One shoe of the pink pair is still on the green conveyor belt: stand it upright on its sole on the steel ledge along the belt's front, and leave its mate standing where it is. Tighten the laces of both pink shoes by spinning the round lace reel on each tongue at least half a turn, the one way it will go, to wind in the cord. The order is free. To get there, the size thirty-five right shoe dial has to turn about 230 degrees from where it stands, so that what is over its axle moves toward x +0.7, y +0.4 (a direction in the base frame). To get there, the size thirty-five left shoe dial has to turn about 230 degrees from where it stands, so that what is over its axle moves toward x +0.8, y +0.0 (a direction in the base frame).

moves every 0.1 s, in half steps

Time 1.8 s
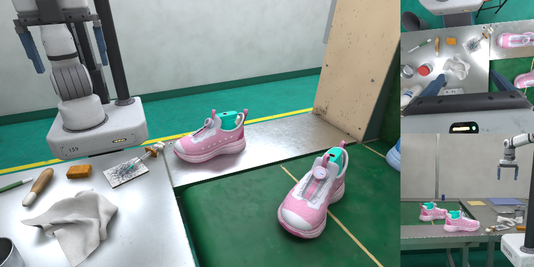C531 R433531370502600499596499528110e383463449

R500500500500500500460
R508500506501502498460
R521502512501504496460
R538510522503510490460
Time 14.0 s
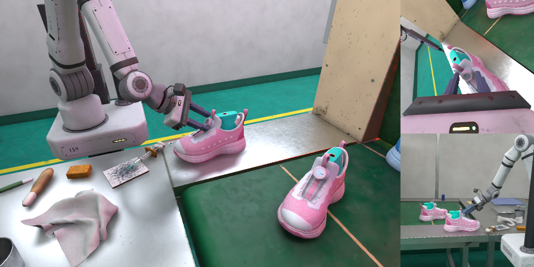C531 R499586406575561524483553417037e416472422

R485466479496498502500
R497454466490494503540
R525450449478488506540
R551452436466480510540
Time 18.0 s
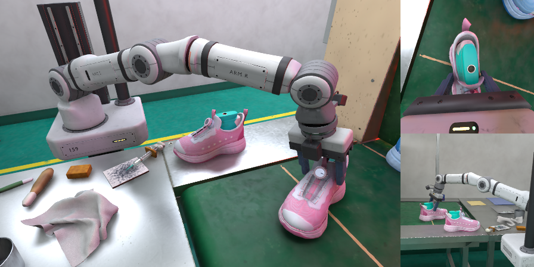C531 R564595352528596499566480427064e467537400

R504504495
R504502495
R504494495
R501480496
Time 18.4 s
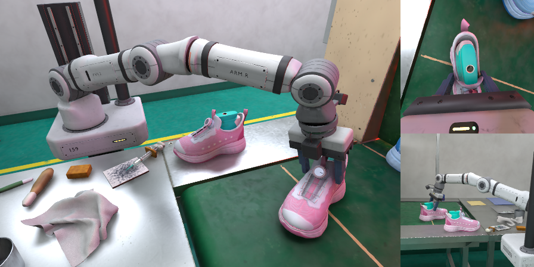C531 R563595353527596499566481427061e467538399

R498462496
R497452498
R492454504
R491460506
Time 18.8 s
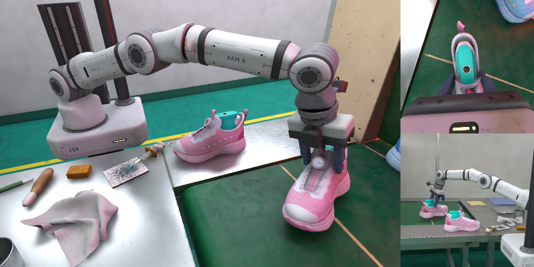C531 R562587353528596498566479428056e466531400

hold
hold
R500494500
hold
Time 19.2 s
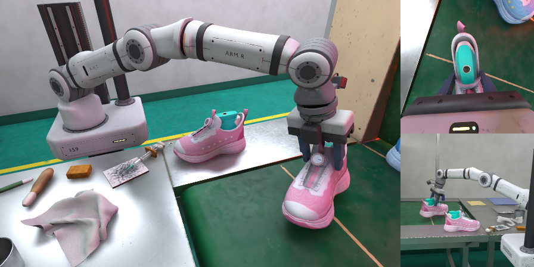C531 R562586353529596498566479428056e465529401

hold
R500492500
R499490502
hold
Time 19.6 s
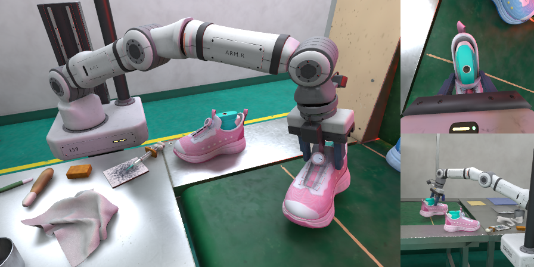C531 R562585353529596498566479428056e465529401

hold
R498494499
hold
R499494502
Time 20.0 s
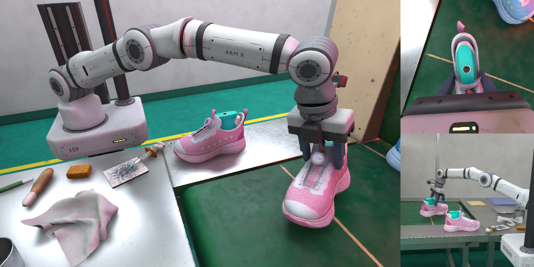C531 R562585353529596498566479428056e465529401

R502494514500502500500
R505492531500504500500
R509492553502506501500
R509492573503510502500
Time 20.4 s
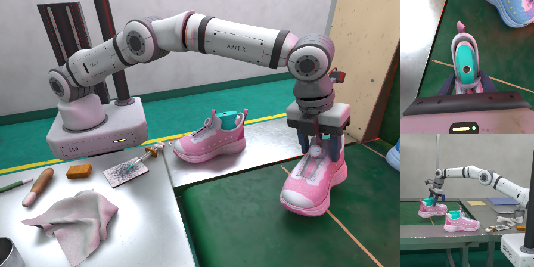C531 R563585359528596498564480426056e465525404

R513492591505518504500
R516490608506522505500
R519490614508524506500
R519492614508526506500
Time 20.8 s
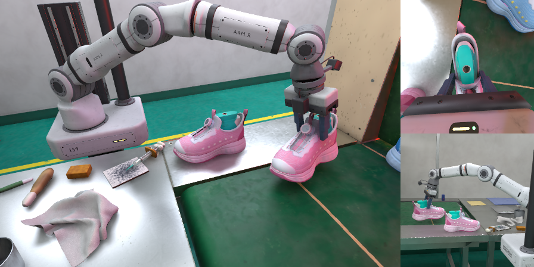C531 R567585384524597499550487414056e467518415

R519494614508526506500
R519492617508526506500
R517496616507524507500
R517500613505520506500
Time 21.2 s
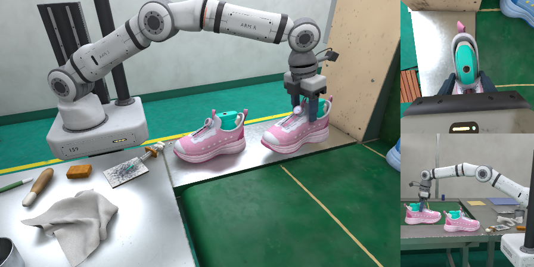C531 R571585409518598500533494406056e470517427

R517506606503512502500
R517508593502506501500
R511518567
R508526540
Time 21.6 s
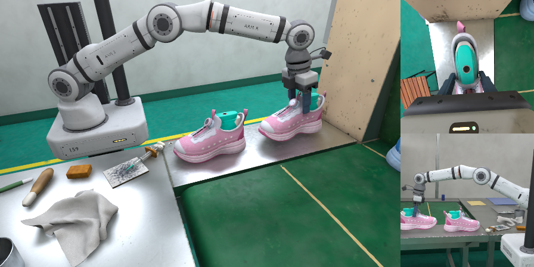C531 R575589427518598501529496404056e473519437

R503522517500500500500
R499510504
R498504499
R498502499
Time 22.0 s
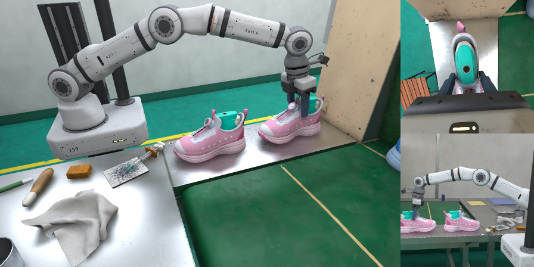C531 R575592428518598501529496404056e474521438

R498502499
hold
hold
R500496500500500500500
hold
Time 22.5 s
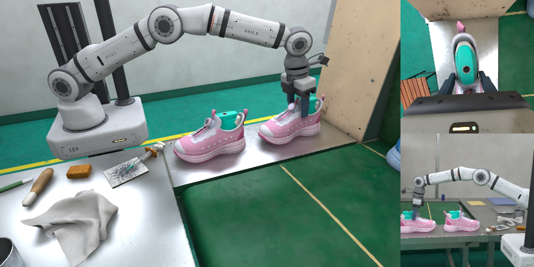C531 R575592428518598502529496404056e474520438

hold
hold
hold
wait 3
R500494500500500500530
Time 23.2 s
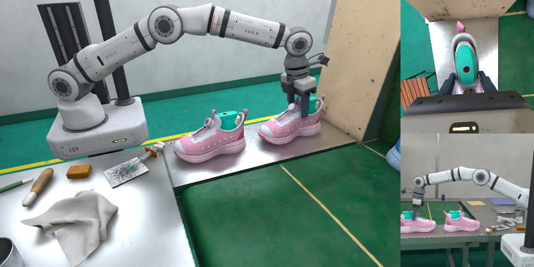C531 R575592428518598502529496404056e474520438

R500498500
hold
R497502500
hold
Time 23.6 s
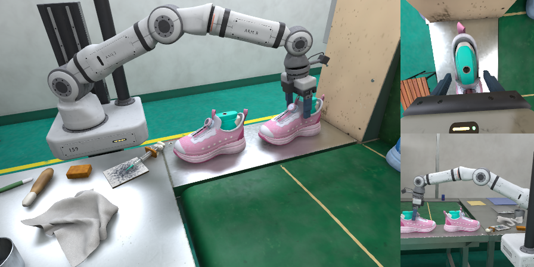C531 R575592428518598502529496404081e474520438

hold
hold
R494496498
R486490495
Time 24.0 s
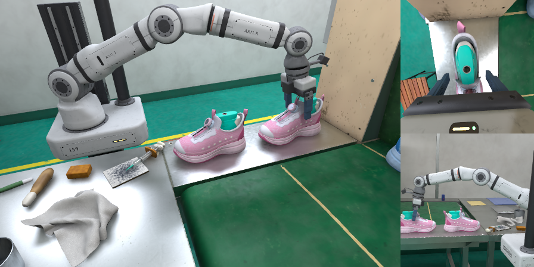C531 R575592428518598502529496404086e473520438

R479478492500490490500
R477470491502476477500
R474462491502464462500
R473462493501456451460
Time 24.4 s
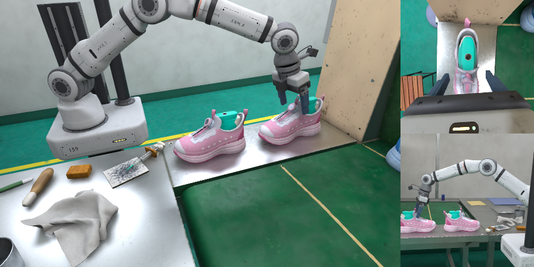C531 R570586426533594507543491410086e464504436

R473464493497458449460
R477468491494464454460
R481474492492470460464
R482478494492474463500
